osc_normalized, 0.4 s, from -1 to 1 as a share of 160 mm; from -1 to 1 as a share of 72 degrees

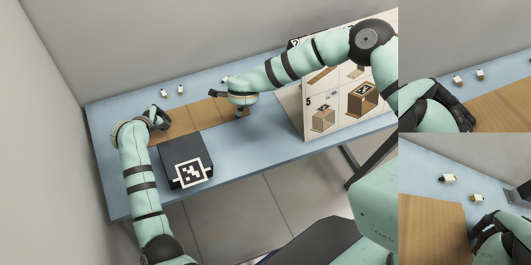R 561 -135 3, -8 15 -99, 49 -86 -17, 26, tips 13 14 90, 13 68 92, 5 36 63. L 648 69 13, -15 -56 -81, -97 25 1, 0, tips 18 -37 67, 14 -41 104, 5 -37 63. Base. Camera 149 275 872, 42 -26 -87, -56 -83 -2

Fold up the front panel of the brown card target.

[0.005, -0.010, 0.029, -0.002, 0.002, -0.003, 0.41, 0.000, 0.000, 0.000, 0.003, -0.017, -0.004, 0.000, 0.000, 0.000, 0.001, -0.002, -0.007, 0.000, 0.000, 0.000, 1.00, 0.000, 0.000, 0.000, 0.012, 0.041, -0.014, 0.000, 0.000, 0.000, 0.000, 0.000, 0.000]
